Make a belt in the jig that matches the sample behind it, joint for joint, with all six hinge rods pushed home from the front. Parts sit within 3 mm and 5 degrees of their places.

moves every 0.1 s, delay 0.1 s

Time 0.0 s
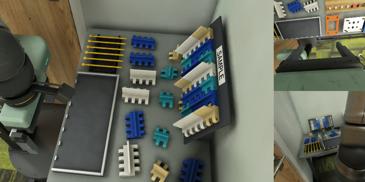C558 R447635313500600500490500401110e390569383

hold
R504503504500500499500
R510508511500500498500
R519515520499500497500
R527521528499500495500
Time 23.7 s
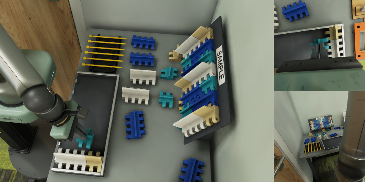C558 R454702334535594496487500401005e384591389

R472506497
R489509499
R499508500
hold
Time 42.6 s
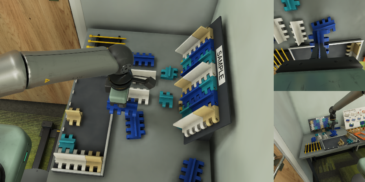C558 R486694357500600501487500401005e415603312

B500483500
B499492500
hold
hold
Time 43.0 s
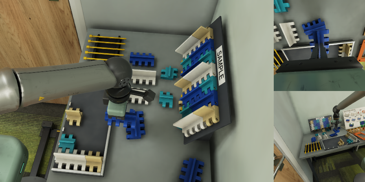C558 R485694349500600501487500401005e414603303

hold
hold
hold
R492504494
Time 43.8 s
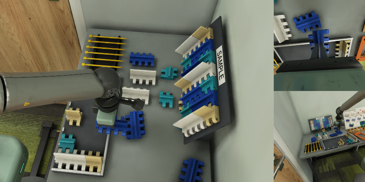C558 R474699341500600501488501401005e405598300

R464517473500498501500
R472513480
R482508487
R491504493499500500500
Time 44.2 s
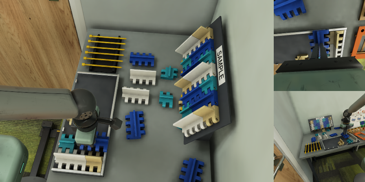C558 R462705332499600501490501400005e397595298

hold
hold
hold
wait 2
R499501500
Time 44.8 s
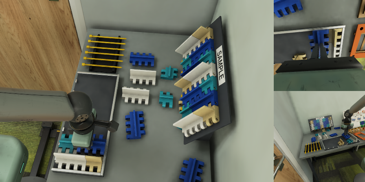C558 R461706331500600500490500400005e395595298

R498503501
R497504501
R497504500
R498505500
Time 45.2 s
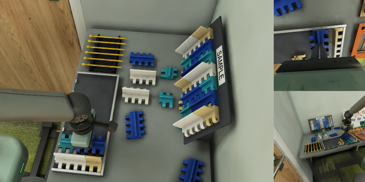C558 R460707331500600500490500400005e395595298

R499505500
R500505500
R500505500
R500506500
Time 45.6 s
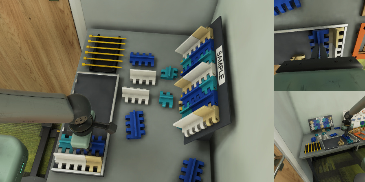C558 R460709331500600500490500400005e396595298

R500506500
R500505500
R500504500
hold
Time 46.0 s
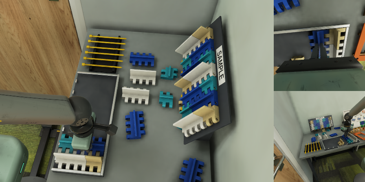C558 R460712331500600500490500400005e398596298

hold
R500500500500500500517
hold
hold
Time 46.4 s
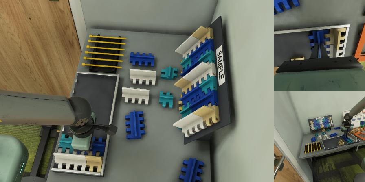C558 R460712331500600500490500401021e398596298

hold
R500498500
R503489499500498501500
R510482497500495501500
R527486492499488501500
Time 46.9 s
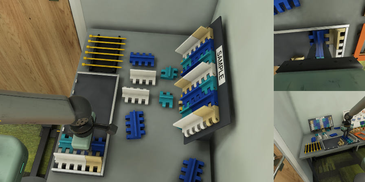C558 R460710331499600500491500400022e397595298

R542493486498480502500
R549499483498477503500
R551502483498476503500
R552504483498475503500
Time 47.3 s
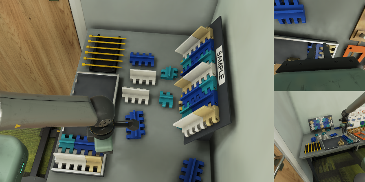C558 R479706325496600497522498403022e413602296

R552504483498475503500
R552503483498475502500
R553504483498475502500
R552503483498475502500
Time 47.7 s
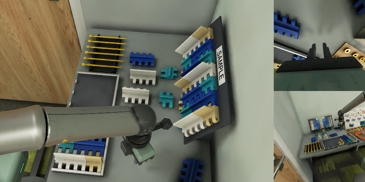C558 R503707317493599492558497418022e431614293

R552503483498475503500
R553503483498475503500
R552504484498476502500
R545503487498478501500
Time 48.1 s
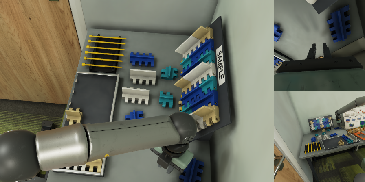C558 R526709310492599487584499446022e448633292

R536502489499482501500
R523502493499489501500
R512501497499495500500
hold
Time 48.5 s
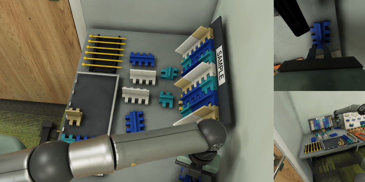C558 R539710305493598484594501466022e455644295

hold
R500500500
hold
R500502500
